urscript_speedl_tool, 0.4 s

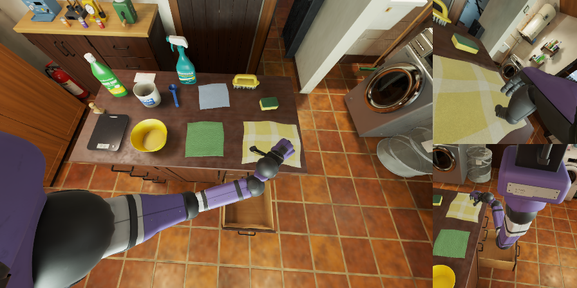R 301 662 236, 25 94 22, 70 -34 63, 30, tips 15 25 122, 21 70 123, 4 70 123, -12 71 120, -28 72 108. Base. Camera 1308, 0 93 36, 100 0 0

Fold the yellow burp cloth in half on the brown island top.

speedl(in_tool([-0.001, -0.006, 0.023, 0.00, 0.00, 0.00]), a=5)
rq_move(173)
set_thumb([0.000, 0.000, 0.000])
set_index([0.000, 0.000, 0.000])
set_middle([0.000, 0.000, 0.000])
set_ring([0.000, 0.000, 0.000])
set_little([0.000, 0.000, 0.000])
set_base([0.000, 0.000, 0.000])
